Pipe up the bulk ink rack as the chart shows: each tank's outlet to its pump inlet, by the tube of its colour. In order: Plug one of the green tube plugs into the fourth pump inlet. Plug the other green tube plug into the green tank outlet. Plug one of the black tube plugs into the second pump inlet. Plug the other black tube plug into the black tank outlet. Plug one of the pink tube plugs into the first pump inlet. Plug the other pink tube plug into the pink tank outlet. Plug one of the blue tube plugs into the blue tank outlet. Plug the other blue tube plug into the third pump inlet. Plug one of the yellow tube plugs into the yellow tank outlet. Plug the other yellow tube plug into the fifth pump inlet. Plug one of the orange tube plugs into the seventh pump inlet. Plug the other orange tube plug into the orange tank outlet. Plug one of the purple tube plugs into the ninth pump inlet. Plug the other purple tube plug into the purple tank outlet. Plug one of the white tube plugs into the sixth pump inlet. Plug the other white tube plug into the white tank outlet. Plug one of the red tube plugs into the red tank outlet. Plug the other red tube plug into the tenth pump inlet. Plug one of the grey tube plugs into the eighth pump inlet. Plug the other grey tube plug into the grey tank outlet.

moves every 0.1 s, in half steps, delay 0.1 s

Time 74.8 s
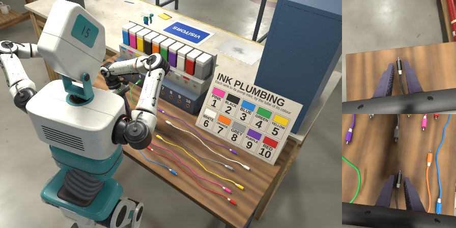C543 R453763522530593478441500419025e492670503 L363764586469593522558500582026e322681535

R500504500
hold
hold
R500500500500500500474 L500500500500500500474
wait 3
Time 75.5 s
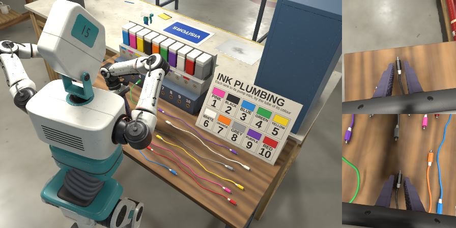C543 R453764522530593478441500419025e492671503 L364764586469593522558500582026e322681535

hold
hold
hold
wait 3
R500492500 L500492500
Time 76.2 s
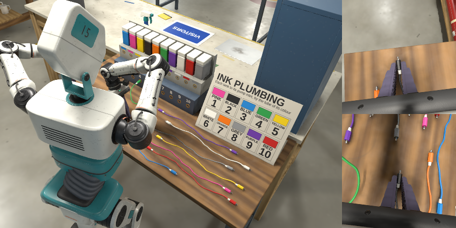C543 R453764522530593478441500419012e492671503 L364764586469593522558500582013e322681535

R500480500500498500500 L502482499500502500500
R501460502500494500500 L511468499500510500500
R502446504500490500500 L522456500500518500500
R503446505500486500500 L532456498500524500500
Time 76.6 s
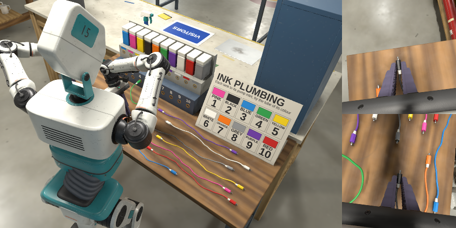C543 R453758522531593479443500418012e492668502 L365759586471593524562500578013e321680535

R504452509499482498500 L539462497498530501500
R504458509499478498500 L541470498500532500500
R504464509500478500500 L539478499499532498500
R505468511500478500500 L540482496499532498500
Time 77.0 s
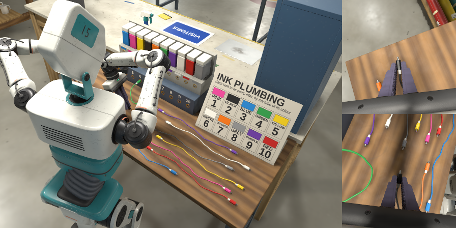C543 R453748524534593484456500410012e493663499 L374751585477593529578500562013e322676534

R507472510500478500500 L542484495500532500500
R507474510500478500500 L543488497500532500500e510488502
R507476510500478500500 L544488499500532500500
R507478510499476498500 L543490502500532500500
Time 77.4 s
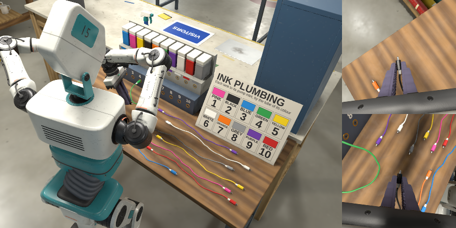C543 R455741526536593490472500404012e494660498 L383748585485593534591500541013e324674535

R507480510499476498500 L543492502499534498500
R508480512500476500500 L543494502499532498500
R511482513500476500500 L545496501500532500500
R511482513500474500500 L546498502502532499500
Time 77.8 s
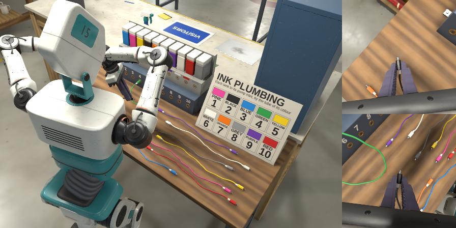C543 R457737529538593496491500400012e495658496 L393746585494593536599500517013e326674536

R511482513500474500500 L546500504502532499500
R510482511500474500500 L546502504500532500500
R511484513500472500500 L549502505500532500500e520496508
R511486514500472500500 L550504507499532498500
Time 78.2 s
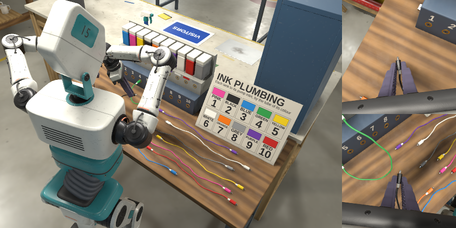C543 R459733531538593504512500401012e499657494 L403747586503593537600500492013e330674538

R514486515500472500500 L550506507499532498500
R514486515500470500500e521490488 L553506508502532499500
R514486515500468500500 L554506512502532499500
R515488517500468500500 L553510514500532500500
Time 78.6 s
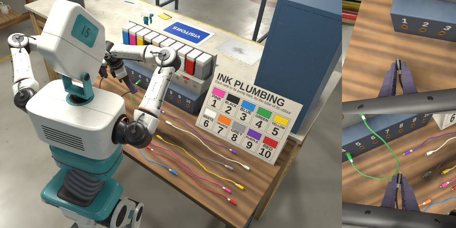C543 R462730535536593513534500406012e503656492 L415748588512593535595500467013e335674541

R517490521500468500500 L556512515500530500500
R519490522500468500500 L559514521501528497500
R521492521500470500500 L556516524499526498500
R520494519500476500500 L549514528500520500500
